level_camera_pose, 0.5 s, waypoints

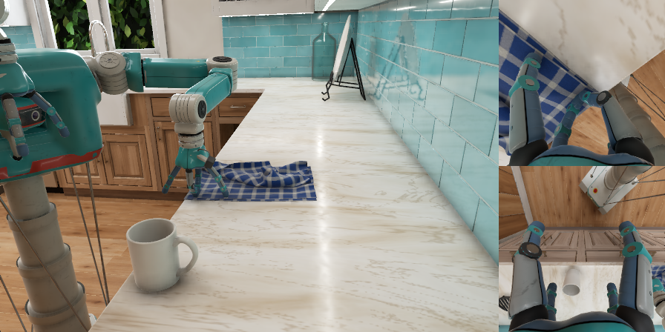R -402 168 601, 0 100 0, 81 0 58, 126, tips 0 -73 123, 72 0 123, 0 72 123, -72 0 123. L -148 388 837, 0 100 0, -16 0 -99, 0, tips 0 3 122, 76 0 121, 0 -3 122, -82 0 120. Camera 401, -1 36 93, 100 3 0
R399542400500600500581500558126t500500500i500500500m500500500r500500500 L463597459500600500484500401000t500500500i500500500m500500500r500500500

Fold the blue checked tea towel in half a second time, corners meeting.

R400542400 L465589460499600501484500401000t500486489i504500498m500521482r498500499
